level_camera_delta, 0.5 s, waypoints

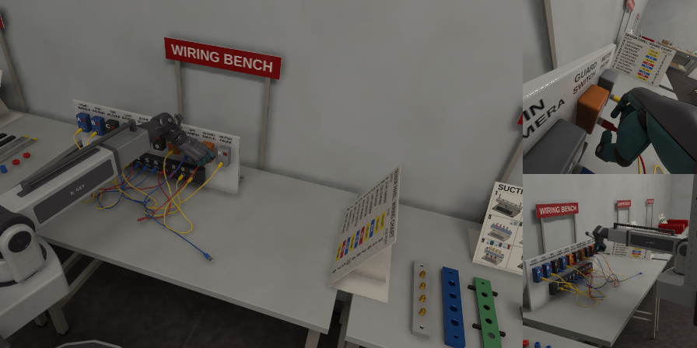R -178 872 1283, 11 94 34, 95 0 -31, 10, tips 18 27 104, 18 69 105, 6 36 86, -8 31 77, -18 32 70. Base. Camera 1047, 4 58 81, 100 -6 0

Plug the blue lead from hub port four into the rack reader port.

R485467415501514499501i500500500m500500501r500500501l500500499 B500500500
